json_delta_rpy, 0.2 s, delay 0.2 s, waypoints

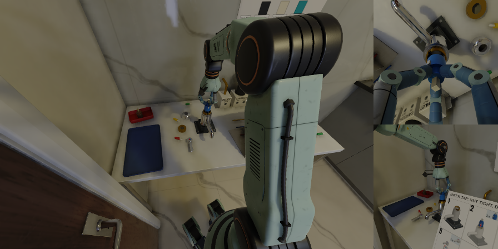R 454 -212 194, 0 -3 -100, 100 -5 1, 16, tips 0 -14 145, 13 8 145, -16 10 146. Base. Camera 44 168 632, 57 -35 -74, -52 -85 0

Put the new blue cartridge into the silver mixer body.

{"arm": {"position": {"x": -0.2, "y": 0.1, "z": -14.4}, "rotation": {"roll": -0.3, "pitch": 0.0, "yaw": 0.2}, "grip": 0.01, "thumb": {"thumb_x": -1.0, "thumb_y": 21.0, "thumb_z": -12.5}, "index": {"index_x": -25.0, "index_y": -10.0, "index_z": -16.0}, "middle": {"middle_x": 28.5, "middle_y": -20.5, "middle_z": -23.0}}, "base": {"forward": 0.0, "left": 0.6, "turn_left": 0.0}}
